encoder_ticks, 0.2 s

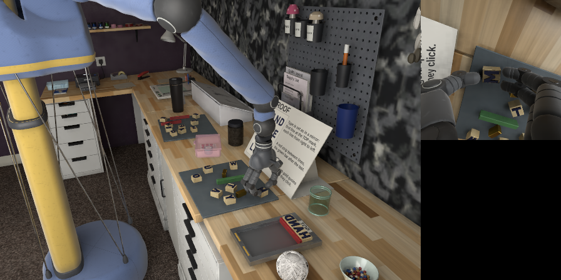R joints 69 67 -115 78 -45 0 -85, 601 -717 768, 0 0 -100, -99 -13 0, 40, tips 0 -32 158, 15 30 160, -15 30 160. Torso joints 933. Base. Camera -36 -1573 1460, 41 82 -41, 89 -46 -4
2829,2812,745,2935,1536,2048,1082,40,0,-32,158,15,30,160,-15,30,160,933,0,0,2048

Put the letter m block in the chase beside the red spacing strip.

2828,2811,745,2934,1537,2049,1082,30,0,-31,158,15,29,160,-15,29,160,933,0,0,2048
